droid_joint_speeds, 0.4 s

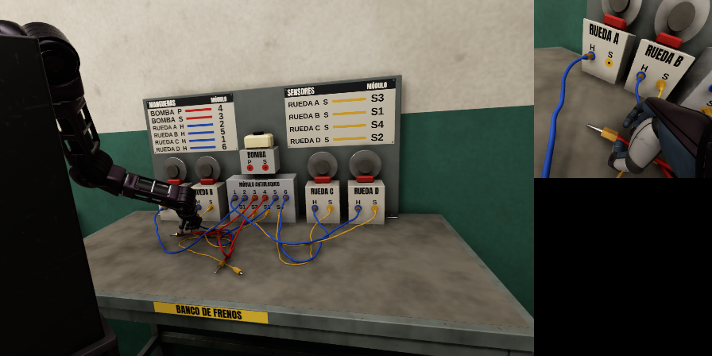R joints 32 8 125 75 12 -69 -69, 254 -483 15, 33 21 -92, 54 -84 0, 13, tips 14 21 90, 14 58 92, 5 36 62, -8 33 55, -18 32 50. Torso joints 936. Base. Camera -701 -34 423, 72 -66 -22, -68 -73 -7

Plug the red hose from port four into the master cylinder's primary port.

[-0.04, 0.02, 0.01, -0.11, 0.03, 0.06, -0.02, 0.84, 0.000, 0.000, 0.000, 0.000, 0.000, 0.000, 0.003, 0.003, 0.002, 0.000, 0.000, 0.000, 0.000, 0.000, 0.000, 0.000, 0.000, 0.000, 0.000]
